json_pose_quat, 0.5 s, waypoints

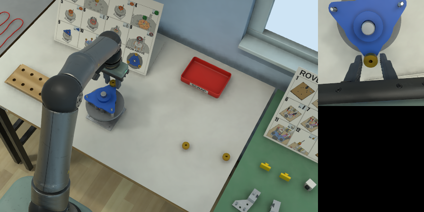R 540 115 953, 0 0 -100, -3 100 0, 34. Base. Camera -184 -446 2303, 46 24 -86, 51 -86 3
{"arm": {"position": [0.540, 0.115, 0.953], "rotation": [0.001, -0.014, 1.000, -0.001], "gripper": 0.034}, "base": [0.000, 0.000, 0.000]}

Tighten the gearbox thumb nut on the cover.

{"arm": {"rotation": [0.001, 0.048, 0.999, -0.002], "gripper": 0.000}}
